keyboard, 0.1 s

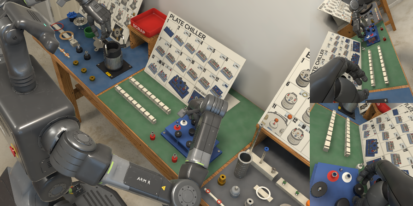R 154 1025 823, 0 100 0, -22 0 98, 33, tips 15 23 124, 23 71 125, 6 70 125, -10 41 66, -21 39 59. L -217 839 1111, 0 100 0, -87 0 49, 14, tips 15 -32 124, 24 -61 126, 6 -61 125, -10 -40 66, -21 -39 59. Base. Camera 1103, 0 75 67, 100 0 0

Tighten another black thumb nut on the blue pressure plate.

R> a1 r10 s2 q1 x1
